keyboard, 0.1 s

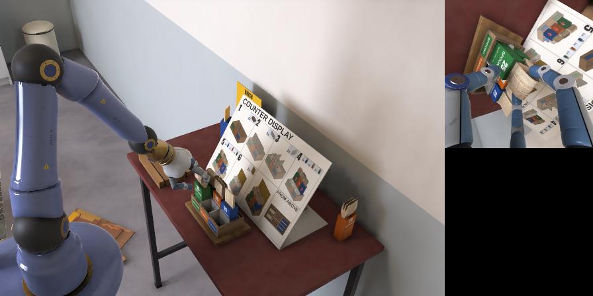R -66 864 978, 52 78 33, 67 -62 40, 48, tips 0 -39 146, 26 11 150, -27 11 149. Base. Camera 1812, 0 61 79, 100 -1 0

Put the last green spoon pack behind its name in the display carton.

> f4 s1 x14
